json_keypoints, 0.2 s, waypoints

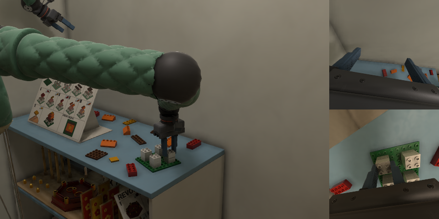R 603 -424 46, 0 0 -100, -98 21 0, 30. L 704 380 440, 75 -18 -64, -8 -98 18, 110. Base. Camera -311 -1281 643, 68 66 -32, 69 -72 -1
{"right": {"points": [603.2, -423.8, 166.2, 627.8, -428.9, 46.2, 578.5, -418.3, 46.2]}, "left": {"points": [614.1, 401.3, 516.6, 698.9, 316.2, 452.0, 709.4, 443.7, 428.7]}, "base": [0.0, 0.0, 0.000]}

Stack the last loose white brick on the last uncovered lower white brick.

{"right": {"points": [603.2, -423.8, 158.3, 612.8, -425.5, 38.3, 593.2, -421.2, 38.3]}, "left": {"points": [614.5, 401.1, 516.4, 699.3, 316.0, 451.7, 709.8, 443.5, 428.4]}, "base": [0.1, 0.0, 0.000]}
